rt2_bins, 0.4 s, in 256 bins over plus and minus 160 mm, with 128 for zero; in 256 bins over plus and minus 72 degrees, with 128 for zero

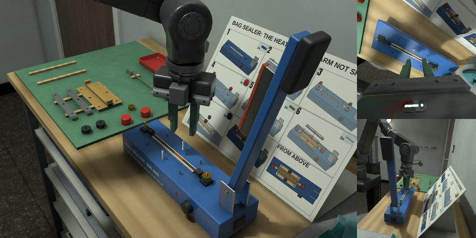R 288 546 131, 0 0 -100, 77 63 -1, 29. Base. Camera 816 198 571, -70 45 -55, 53 85 1

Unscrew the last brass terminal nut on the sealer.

0 157 126 128 129 128 99 187 128 128 128
